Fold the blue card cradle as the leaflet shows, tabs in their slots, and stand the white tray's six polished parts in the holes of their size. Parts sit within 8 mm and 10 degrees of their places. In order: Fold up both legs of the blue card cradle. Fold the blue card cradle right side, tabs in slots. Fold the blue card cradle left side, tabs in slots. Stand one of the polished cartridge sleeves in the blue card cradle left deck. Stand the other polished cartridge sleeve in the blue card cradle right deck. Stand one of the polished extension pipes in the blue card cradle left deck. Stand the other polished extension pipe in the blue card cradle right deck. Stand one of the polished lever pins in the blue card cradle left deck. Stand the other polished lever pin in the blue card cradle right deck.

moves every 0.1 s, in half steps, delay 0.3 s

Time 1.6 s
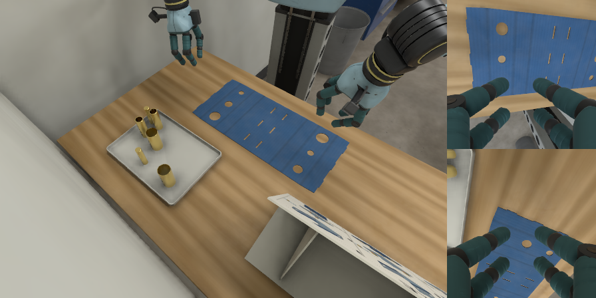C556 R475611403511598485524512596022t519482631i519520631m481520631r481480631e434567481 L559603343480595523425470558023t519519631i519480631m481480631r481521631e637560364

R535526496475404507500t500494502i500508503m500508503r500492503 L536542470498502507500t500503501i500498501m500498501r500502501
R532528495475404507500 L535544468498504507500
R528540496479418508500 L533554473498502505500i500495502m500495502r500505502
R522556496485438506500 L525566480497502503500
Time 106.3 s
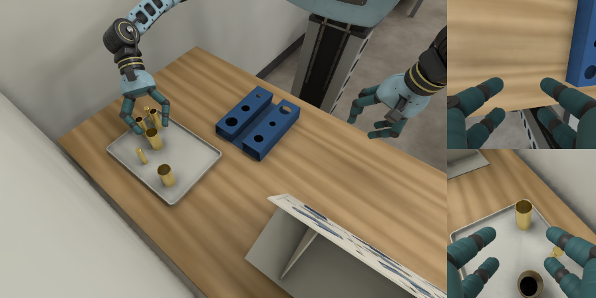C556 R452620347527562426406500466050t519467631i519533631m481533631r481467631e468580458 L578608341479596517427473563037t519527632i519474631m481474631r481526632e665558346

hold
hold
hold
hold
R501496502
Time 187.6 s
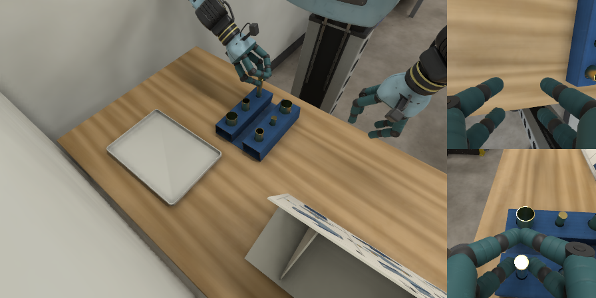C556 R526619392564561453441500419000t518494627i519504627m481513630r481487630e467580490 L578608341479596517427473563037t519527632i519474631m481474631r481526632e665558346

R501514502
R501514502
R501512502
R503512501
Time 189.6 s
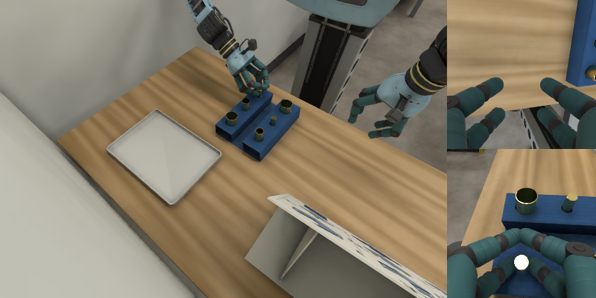C556 R526630392564561453441500419000t518494627i519504627m481513630r481487630e469583490 L578608341479596517427473563037t519527632i519474631m481474631r481526632e665558346

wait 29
Rt500514492i500478485m500468479r500532479
Rt500502498i500493496m500483491r500517491
Rt500486503i500514503m500505499r500496499
Rt500480504i500523505m500514501r500486501
Rt500482503m500515501r500484501
Ri500514502m500512501
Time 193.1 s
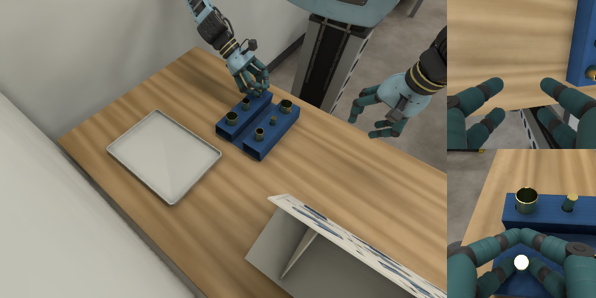C556 R526630392564561453441500419000t518493627i519504627m481513630r481487630e469583490 L578608341479596517427473563037t519527632i519474631m481474631r481526632e665558346

Ri500506500m500505500r500495500
R501498502m500501500
R501486502r500501500
R501462502
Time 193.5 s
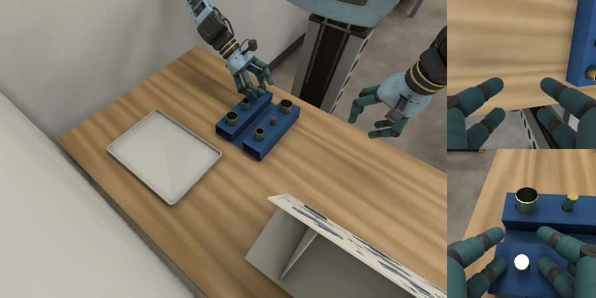C556 R526631392564561453441500419035t518474631i519525631m481526631r481473631e469583490 L578608341479596517427473563037t519527632i519474631m481474631r481526632e665558346

R498438501
R492424501500502500500
R473424497500508500500
R442432492500518500500
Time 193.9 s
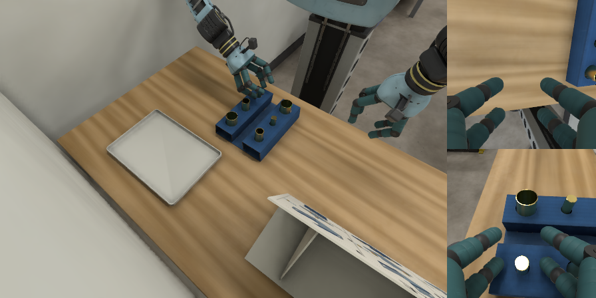C556 R526628392564561453441500419038t518473631i519527631m481528631r481472631e469583490 L578608341479596517427473563037t519527632i519474631m481474631r481526632e665558346

R409444485498528501500
R384454481498536501500
R372460481498540501500
R367462481500542500500
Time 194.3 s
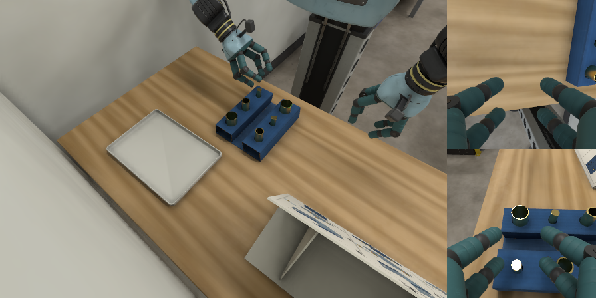C556 R521616391561561450437500422038t518473631i519527631m481527631r481473631e467578492 L578608341479596517427473563037t519527632i519474631m481474631r481526632e665558346

R367464481500544500500
R369466480500542500500
R383472484498538501500
R409476489498530501500
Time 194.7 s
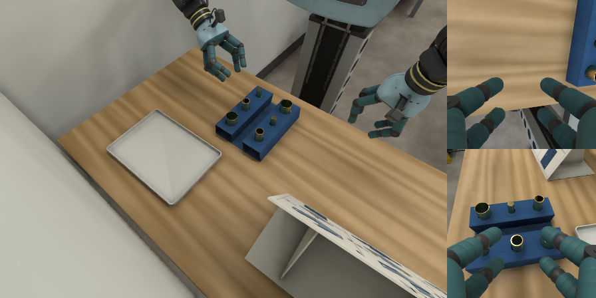C556 R500609387549561438422499438038t518473631i519527631m481527631r481473631e467571497 L578608341479596517427473563037t519527632i519474631m481474631r481526632e665558346

R440484492498520501500
R469490497
hold
R499498503501502502500
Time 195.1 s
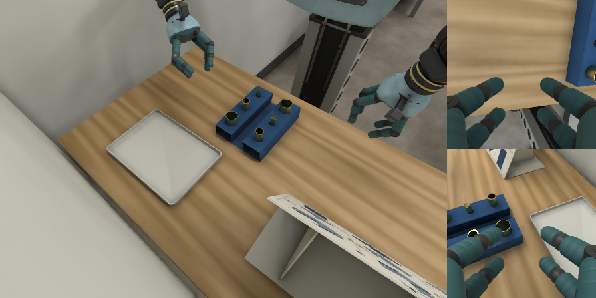C556 R479603384534561428410500457038t518473631i519527631m481527631r481473631e467569499 L578608341479596517427473563037t519527632i519474631m481474631r481526632e665558346

hold
hold
hold
hold
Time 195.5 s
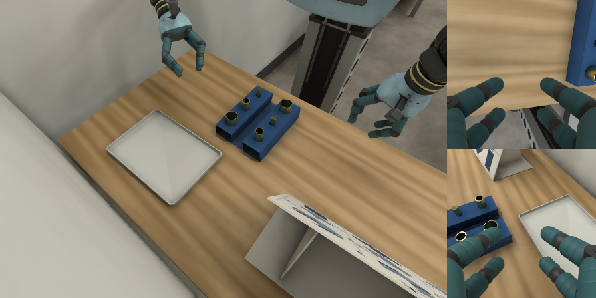C556 R475602383531561427408499461038t518473631i519527631m481527631r481473631e467568499 L578608341479596517427473563037t519527632i519474631m481474631r481526632e665558346

hold
hold
hold
hold
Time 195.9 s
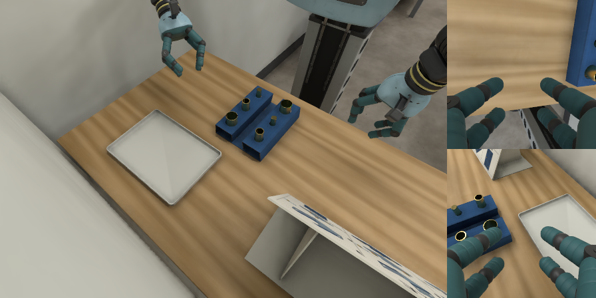C556 R475602383530561427408499461038t518473631i519527631m481527631r481473631e467568499 L578608341479596517427473563037t519527632i519474631m481474631r481526632e665558346

hold
hold
hold
hold
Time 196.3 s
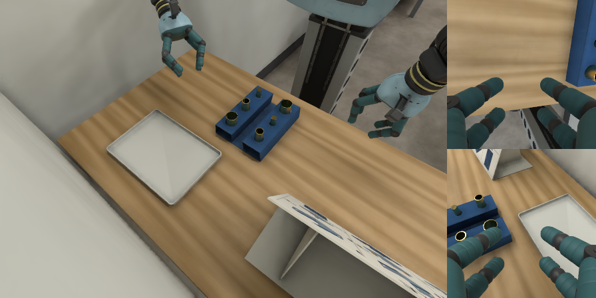C556 R475602383530561427408499461038t518473631i519527631m481527631r481473631e467568499 L578608341479596517427473563037t519527632i519474631m481474631r481526632e665558346

done
